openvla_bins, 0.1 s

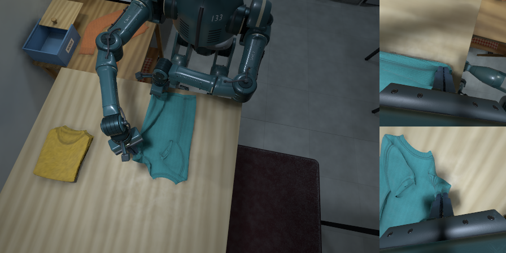R -226 101 813, 8 50 86, -86 48 -20, 4. L -161 -161 935, -30 26 92, 19 -92 33, 2. Base. Camera 884, 4 -33 -94

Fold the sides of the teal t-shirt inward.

131 129 126 128 128 127 0 129 129 127 128 129 127 6 128 128 128
